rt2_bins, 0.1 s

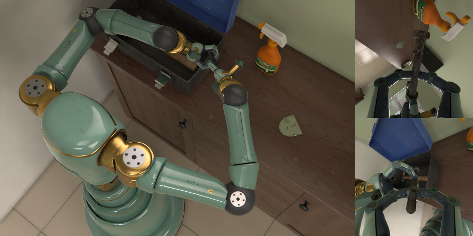R 416 -165 268, 52 68 -52, 24 -70 -67, 12, tips 0 -13 84, 0 10 84. L 434 -154 247, 38 -72 -58, 78 -9 63, 3, tips 0 9 84, 0 -5 84. Camera -65 -473 1337, 25 26 -93, 60 -80 -6

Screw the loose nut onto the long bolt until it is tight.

0 128 128 128 145 152 111 255 128 127 129 128 130 130 128 128 128 128 128 128 255 128 128 128 128 128 128
